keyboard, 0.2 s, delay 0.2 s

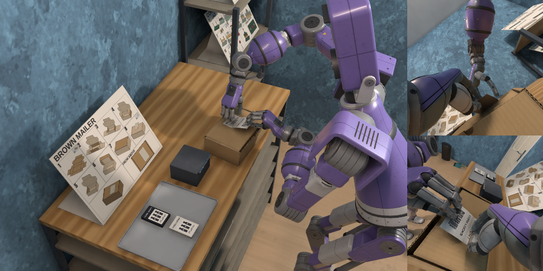R 129 1152 1353, 18 98 10, -58 19 -79, 28, tips 15 25 124, 21 69 125, 4 68 125, -12 69 122. L 184 1137 1299, -79 47 39, 40 88 -25, 7, tips 14 -36 124, 21 -58 125, 4 -58 125, -12 -54 121. Base. Camera 2067, 0 68 73, 100 0 0

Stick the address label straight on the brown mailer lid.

R> f1
